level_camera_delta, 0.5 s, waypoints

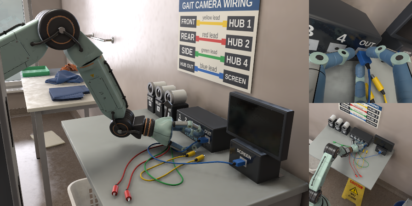R 143 379 871, 98 19 -2, -1 -3 -100, 25, tips 0 -19 145, 18 9 146, -20 11 146. Base. Camera 427, 0 29 96, 100 0 0

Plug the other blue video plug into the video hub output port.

R491498512504500505501t500498500i501501500m501500500 B500500500
